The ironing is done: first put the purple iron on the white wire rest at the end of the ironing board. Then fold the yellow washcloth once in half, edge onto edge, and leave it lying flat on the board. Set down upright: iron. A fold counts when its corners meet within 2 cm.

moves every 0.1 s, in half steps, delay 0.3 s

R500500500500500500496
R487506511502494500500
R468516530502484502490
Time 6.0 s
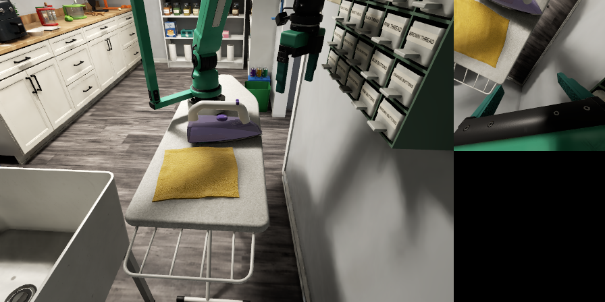C536 R543560404500600500575500566110

R444526550506472502500
R427536569508462503493
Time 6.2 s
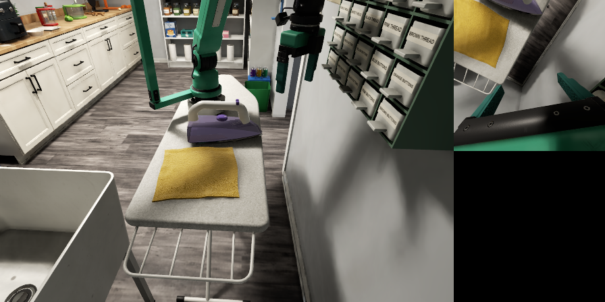C536 R543560405500600500574500567106

R417540579508456503500
R412544584510452503494
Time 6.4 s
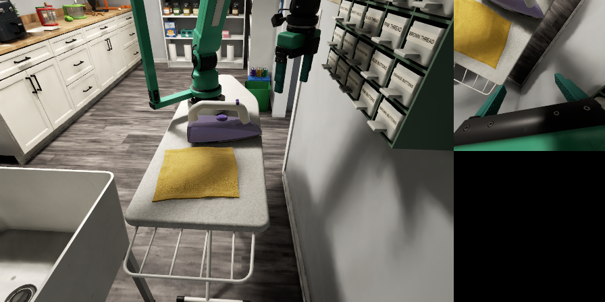C536 R539562408499600501570500572100

R412544584510452503500
R410544584512452501494
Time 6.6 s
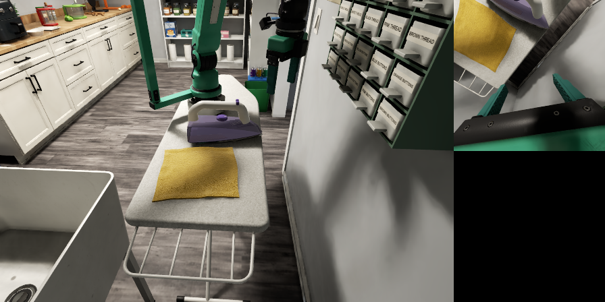C536 R532565414498600503561499579093

R412544586512452501500
R412544586512452499493
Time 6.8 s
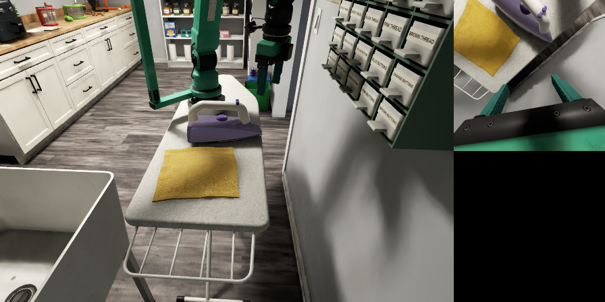C536 R525569421497600506549497587087

R412544586512454499500
R412544586512454497496
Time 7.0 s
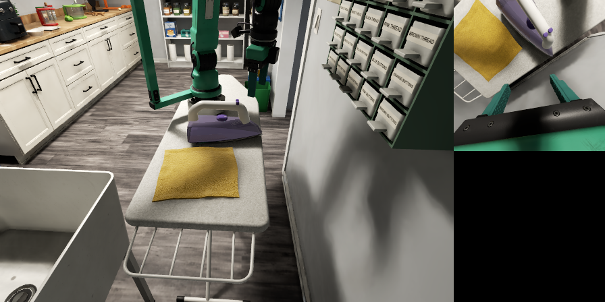C536 R517572428496600508537494593081

R418542581512456497500
R429536573510460495500
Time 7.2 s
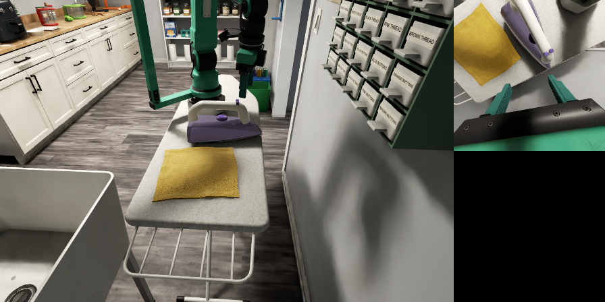C536 R510576435495599511524491597074

R448526553508470497500
R472516532
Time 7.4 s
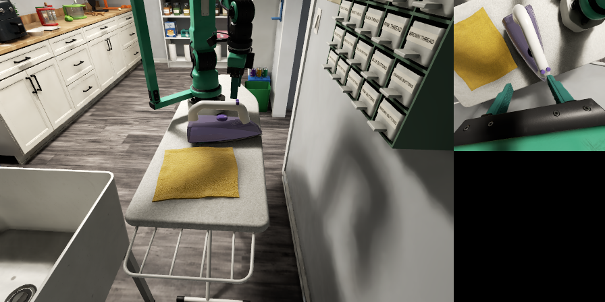C536 R503580442495599513511487599070

hold
hold
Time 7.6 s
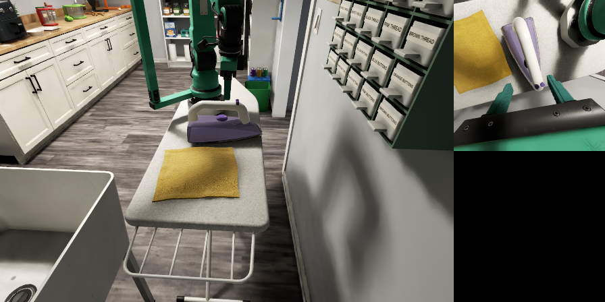C536 R497582447495599515501485599070

hold
hold
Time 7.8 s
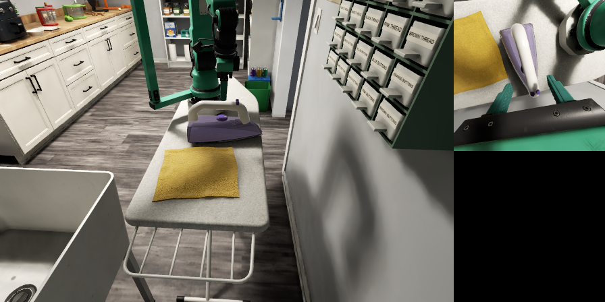C536 R496583449495599516498484599070

R500520504500500500497
R498544506500500500492
R495568512
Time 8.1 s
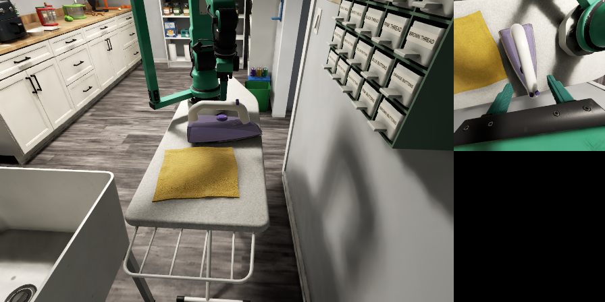C536 R496583449495599516498483599070

R495580514500498500500
R495574514
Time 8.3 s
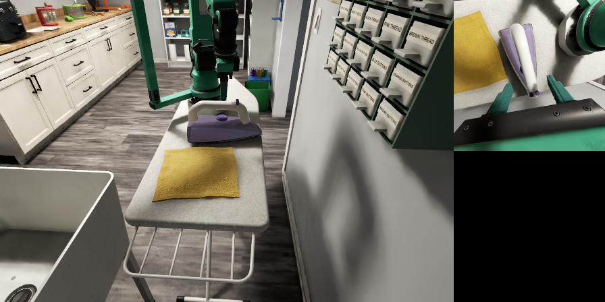C536 R496585449495599516498484599070

R495560510
R498538506
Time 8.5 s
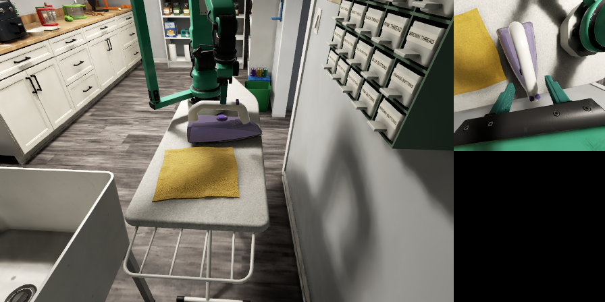C536 R496591450495598517497483599062

R498518504500500500497
R500506502
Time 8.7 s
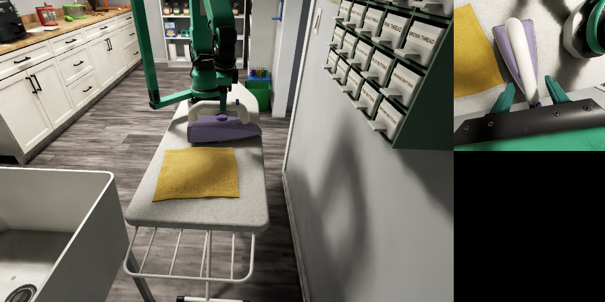C536 R495597451495598517497483599062

R500500500500500500460
R500500500500500500460
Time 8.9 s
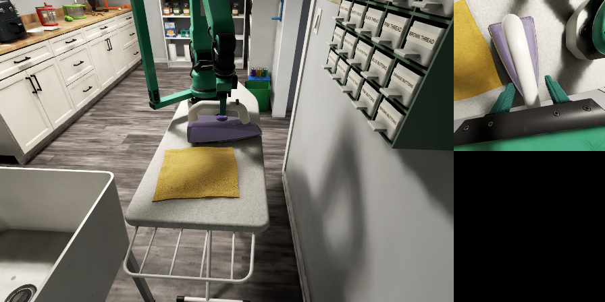C536 R495600452495598517497483599062

R500500500500500500461
hold
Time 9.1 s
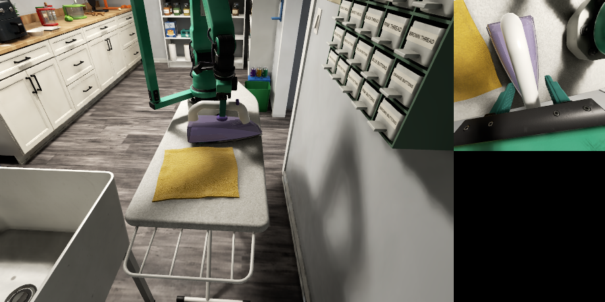C536 R495600452495598517497483599050

R500500502
hold
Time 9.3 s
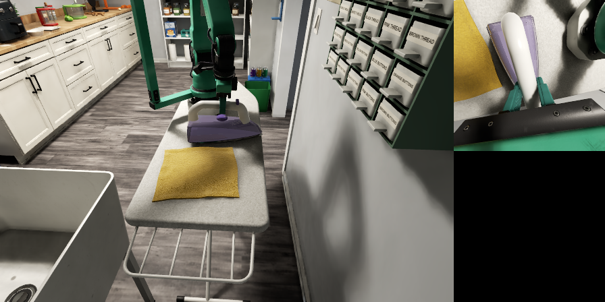C536 R495600452495599516497483599029

hold
R500484498
R499466492500502500500
R498440474500512502500
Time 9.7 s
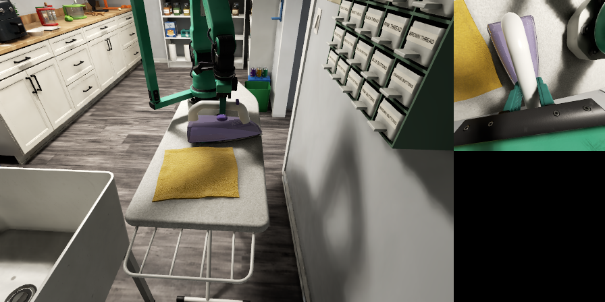C536 R495600452495598517497483599029

R495422450498526502500
R492420417496550506500
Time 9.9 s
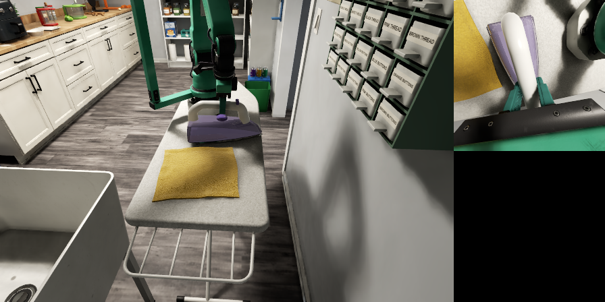C536 R495599452495598517497483598030

R489434391493572508500
R486454375491586509500
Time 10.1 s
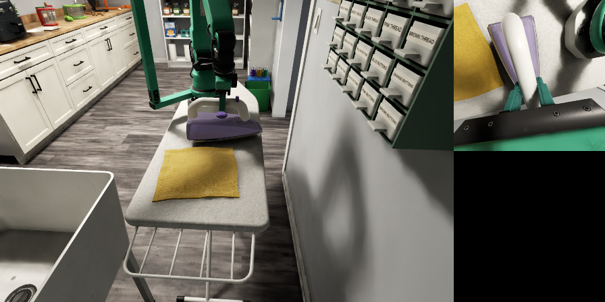C536 R495594449495598517503483599030

R486470373491594511500
R488482377489596509500
